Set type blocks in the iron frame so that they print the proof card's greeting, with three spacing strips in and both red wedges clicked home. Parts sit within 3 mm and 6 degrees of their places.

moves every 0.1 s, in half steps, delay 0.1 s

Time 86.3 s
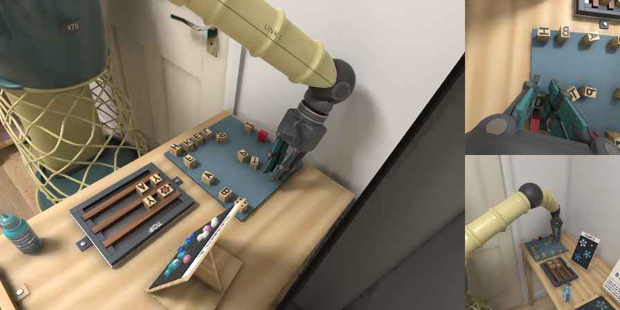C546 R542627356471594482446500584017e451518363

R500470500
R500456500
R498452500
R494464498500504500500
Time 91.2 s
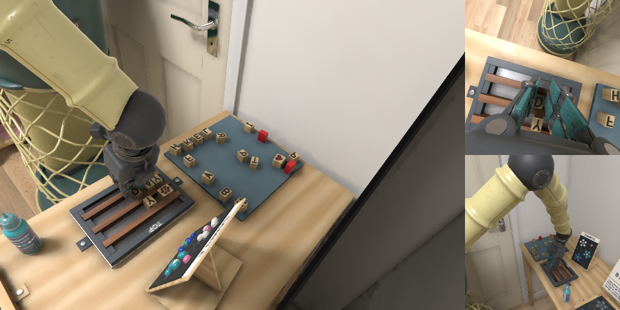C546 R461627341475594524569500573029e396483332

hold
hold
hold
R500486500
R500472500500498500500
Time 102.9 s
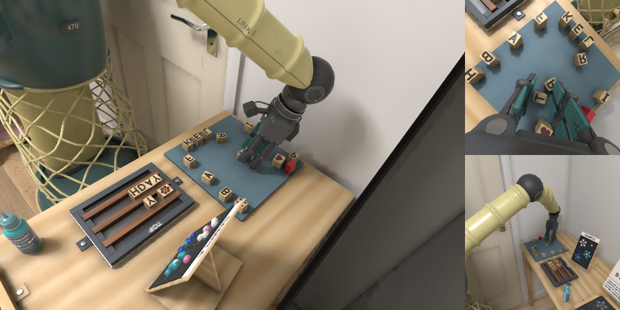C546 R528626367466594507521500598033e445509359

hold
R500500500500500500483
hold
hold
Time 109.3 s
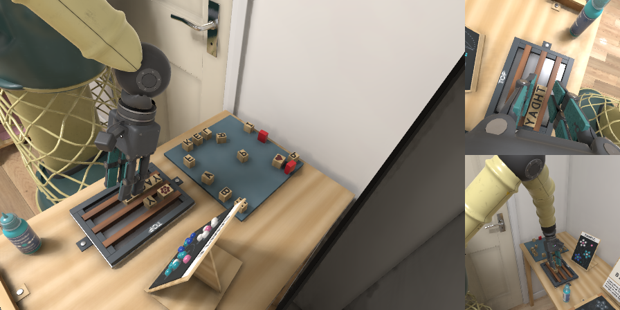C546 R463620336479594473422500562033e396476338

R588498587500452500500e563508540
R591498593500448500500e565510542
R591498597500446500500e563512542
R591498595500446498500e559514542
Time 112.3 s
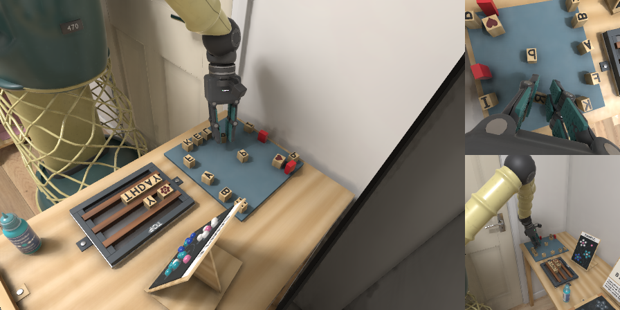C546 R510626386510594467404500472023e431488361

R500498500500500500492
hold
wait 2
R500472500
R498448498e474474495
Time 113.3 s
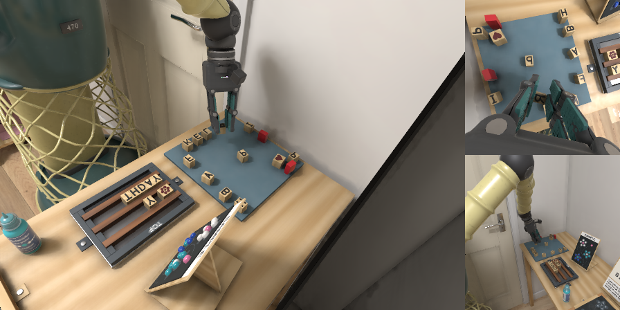C546 R508616383509594467403501476023e423481358

R418490420500542492500e437468466
R405496407500550490500e429468466
R403498403500552490500e427468468
R403496403498554492500e429472472
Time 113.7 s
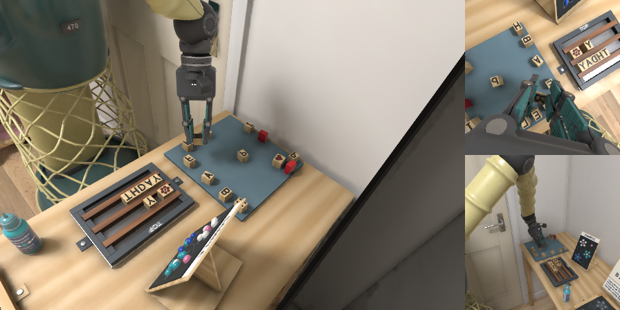C546 R492615367505594466400507504023e412476352

R401494403496554492500e431472476
R399496405494554492500e431474478
R405504409494550492500e443482480
R414514418494546494500e456492483
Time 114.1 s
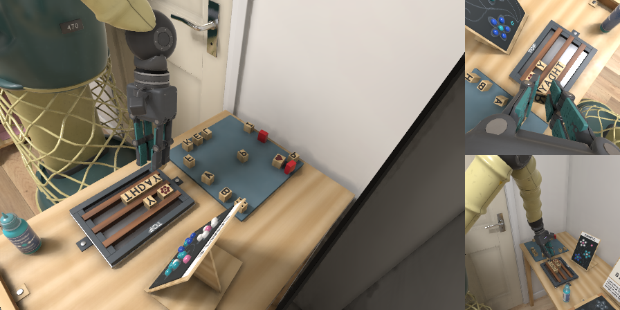C546 R471614346498593464411515542023e396470346

R434520434494536496500
R453520453496526498500
R473514473496516500500
R488508488498508500500
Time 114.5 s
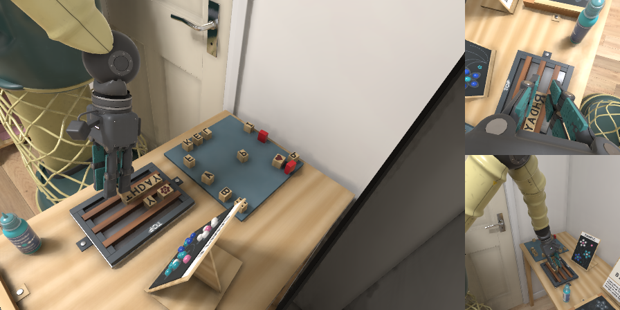C546 R456618332492592462426520564023e389469343

R498502496
R500500498
hold
hold
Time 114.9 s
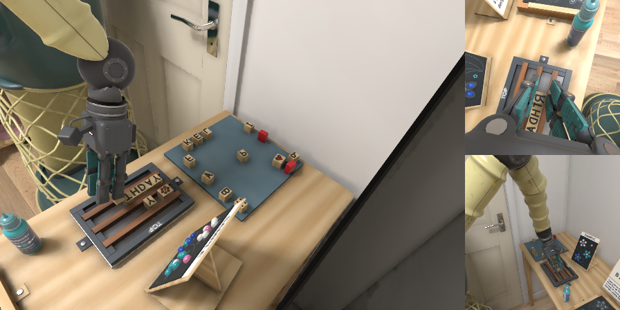C546 R454619330491592462428521567023e389469343

hold
hold
R502510500
R502520500
R502522502e514512494
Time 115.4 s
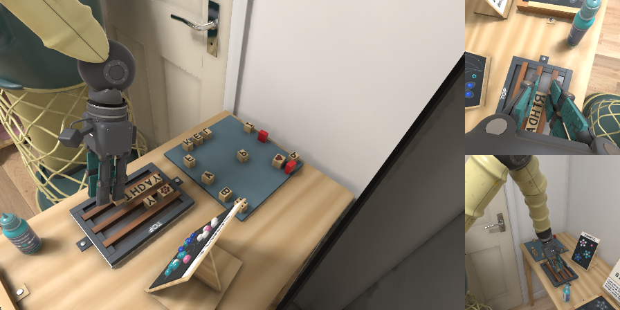C546 R454620330491592462428520567023e390469343

R500514504e508510492
R498508504502500502500e502508490
R498504502506500506500e498512486
R504506498512500512500
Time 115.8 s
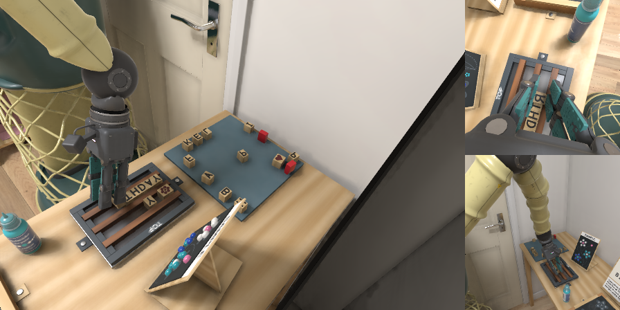C546 R454623330490592463428519567023e392472341

R506510496517500519500
R506514496518500517500
R504514498514500514500
R504510502
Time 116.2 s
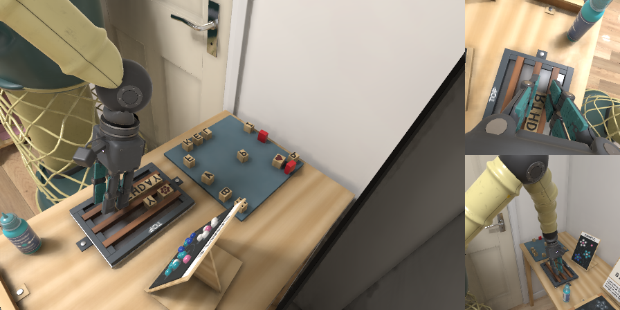C546 R456626329478594474427501568023e392479334

R504506504
R502502502
hold
R500500500502500500500
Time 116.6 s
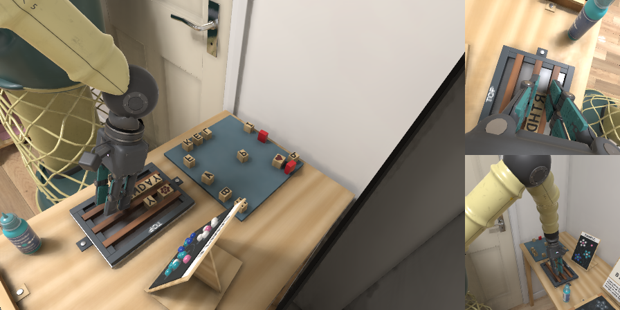C546 R456627330477594475427500568023e393480333

hold
hold
R500500502500500500515
R502500502500500500503
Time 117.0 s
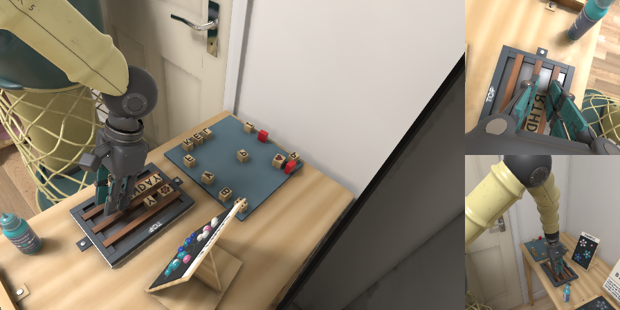C546 R456627330477594475427500568025e393480333

R502500500
hold
hold
hold
hold
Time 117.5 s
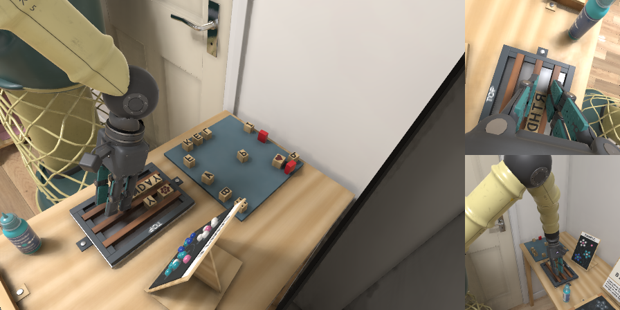C546 R457627329477594475427500568026e393480333

hold
R500486500
R500472500
R502464502
R508468508502500498507e484490502
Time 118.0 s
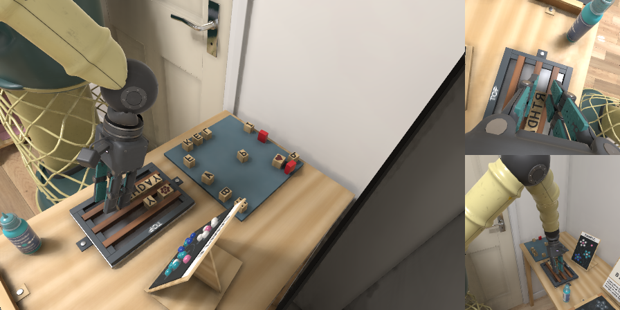C546 R457623329477594475427500568026e392479333

R523480523504498496500e494498498
R539490539506498494500e508504500
R558498560510498490500e520512501
R576502576516496486500e528520499
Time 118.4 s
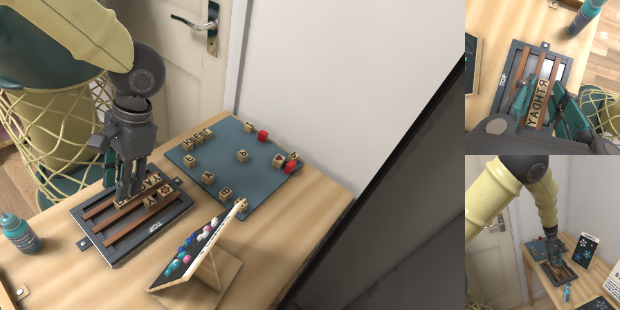C546 R463619336480596479426500567033e390478334

R586504586518496485500e534524497
R591504595521496483500e540528497
R595506601521496481500e544532497
R595504601521496481500e546536497
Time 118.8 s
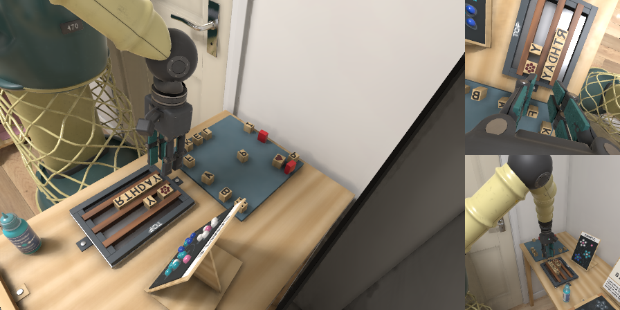C546 R481620355492599491424499565033e398482334

R593504601523496483500e546538497
R595502597523494481500e546540499
R597498595523494481500e548544499
R599494593521496483500e548546501
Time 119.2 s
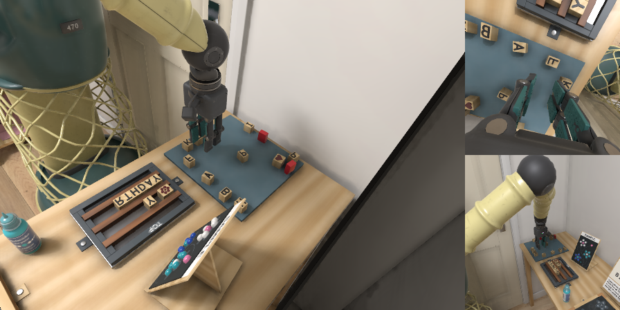C546 R502620376505600506422500562033e409490335

R593494591521496483500
R586496586520496485500
R572498574516498486500
R558502560514498488500e534536503
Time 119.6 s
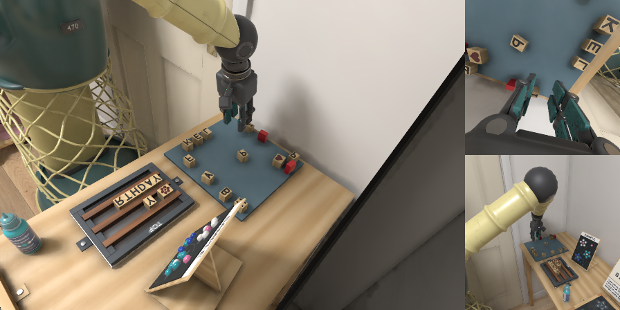C546 R521619395514597521420499560033e420499337

R543504543510498490500e524534499
R531506527508498492500
R518506515
R508502508
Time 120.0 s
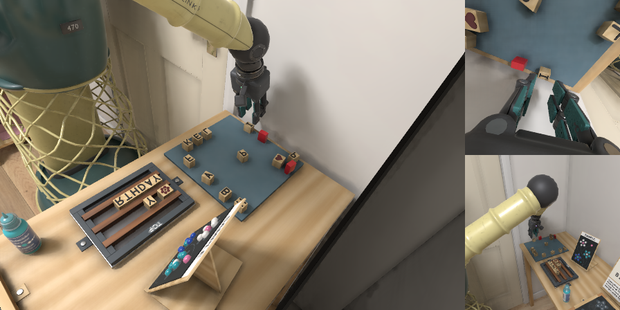C546 R530620403519594527419500559033e426506338

R502500504
hold
hold
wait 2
R502510500
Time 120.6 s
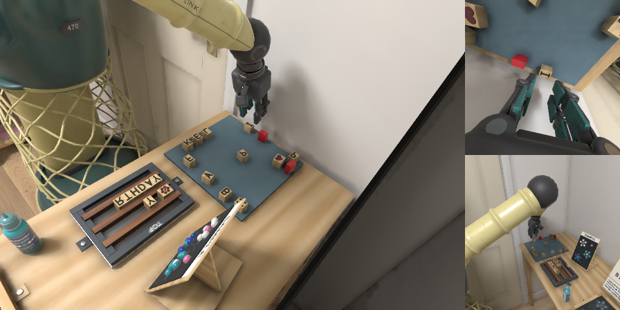C546 R530620404520594527419500559033e427507338

R504520500500502500500
R504526500
R502524500
R500518500
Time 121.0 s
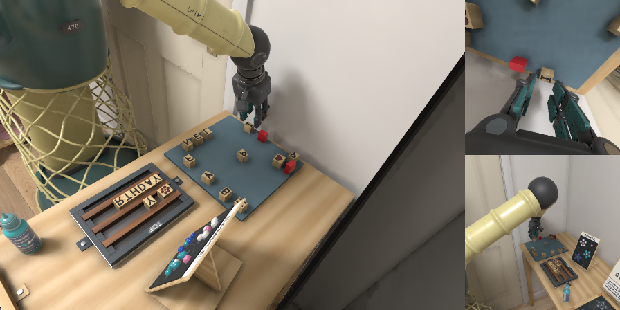C546 R531625404520594527419500559033e429509339

R500510498
hold
hold
R500500502500500498483
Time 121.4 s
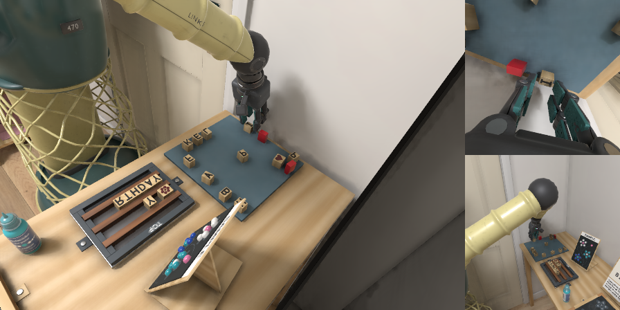C546 R531627404520594527419500559033e429509339

hold
hold
R500500500
hold
R500500500500500500492
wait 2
Re498512490
